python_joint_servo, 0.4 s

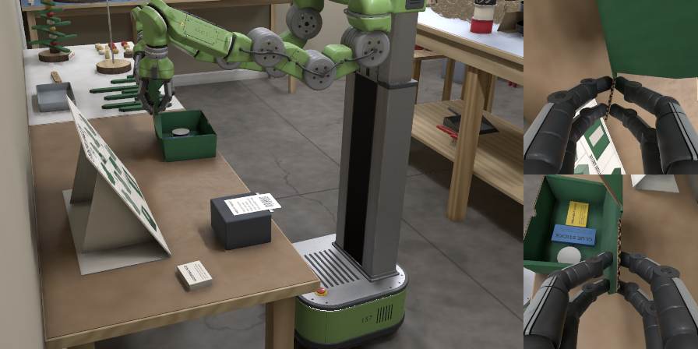R joints 16 35 53 35 112 -150 71, 647 -175 1006, 17 69 -71, 98 -7 17, 0, tips 18 -3 144, 18 9 146, -18 5 145, -18 -7 145. L joints -6 69 36 11 64 -145 44, 696 111 1021, 5 -10 -99, -93 36 -8, 0, tips 18 10 147, 18 -5 146, -18 -10 147, -18 5 146. Torso joints 575. Base. Camera 1068 1708 1574, -36 -83 -42, -92 40 1
right.servo_j([0.278, 0.604, 0.930, 0.603, 1.960, -2.619, 1.240])
right.gripper.move(0.000)
right.move_thumb(0.018, -0.003, 0.144)
right.move_index(0.018, 0.009, 0.146)
right.move_middle(-0.018, 0.005, 0.145)
right.move_ring(-0.018, -0.007, 0.145)
left.servo_j([-0.100, 1.198, 0.623, 0.190, 1.108, -2.530, 0.776])
left.gripper.move(0.000)
left.move_thumb(0.018, 0.010, 0.147)
left.move_index(0.018, -0.005, 0.146)
left.move_middle(-0.018, -0.010, 0.147)
left.move_ring(-0.018, 0.005, 0.146)
torso.move(0.575)
base.move(0.000, 0.000, 0.000)

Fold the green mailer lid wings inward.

right.servo_j([0.266, 0.694, 0.845, 0.562, 1.955, -2.614, 1.180])
right.move_thumb(0.019, 0.022, 0.127)
right.move_index(0.018, -0.032, 0.115)
right.move_middle(-0.018, -0.032, 0.116)
right.move_ring(-0.018, 0.034, 0.115)
left.servo_j([-0.101, 1.168, 0.723, 0.110, 1.162, -2.637, 1.351])
left.move_thumb(0.019, -0.025, 0.125)
left.move_index(0.018, 0.033, 0.115)
left.move_middle(-0.018, 0.035, 0.114)
left.move_ring(-0.018, -0.033, 0.115)
